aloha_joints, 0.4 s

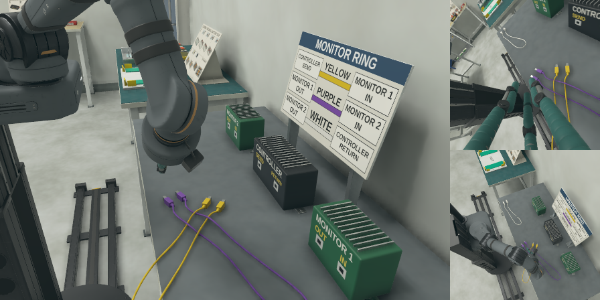R joints 71 -18 52 103 5 81 -9, 337 -235 187, 0 73 -68, 100 2 2, 28. Torso joints 880. Base. Camera 267 -932 560, 25 86 -45, 96 -28 0
[1.238, -0.308, 0.915, 1.796, 0.090, 1.407, -0.155, 0.22, 0.880, 0.000, 0.000, 0.000]

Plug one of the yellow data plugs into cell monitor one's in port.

[1.229, -0.228, 1.104, 1.810, 0.330, 1.325, -0.014, 0.22, 0.880, 0.000, 0.000, 0.000]
